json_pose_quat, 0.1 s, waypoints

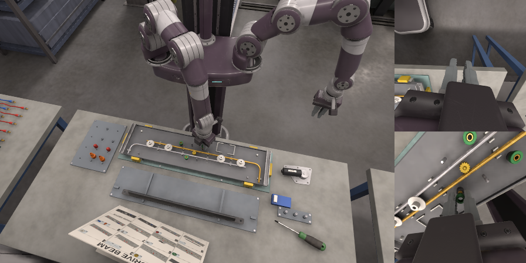R 337 36 72, 0 -1 -100, -54 -84 1, 17. L 165 534 162, 0 -1 -100, 27 96 -1, 16. Base. Camera 805 87 1015, -49 -8 -87, -12 99 -2
{"right": {"position": [0.337, 0.036, 0.072], "rotation": [0.003, 0.959, -0.283, 0.000], "gripper": 0.017}, "left": {"position": [0.165, 0.534, 0.162], "rotation": [0.001, 0.138, 0.990, -0.003], "gripper": 0.016}, "base": [0.000, 0.000, 0.000]}

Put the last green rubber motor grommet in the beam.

{"right": {"position": [0.338, 0.036, 0.065]}, "left": {"position": [0.165, 0.533, 0.162], "gripper": 0.015}, "base": [0.000, -0.001, 0.001]}
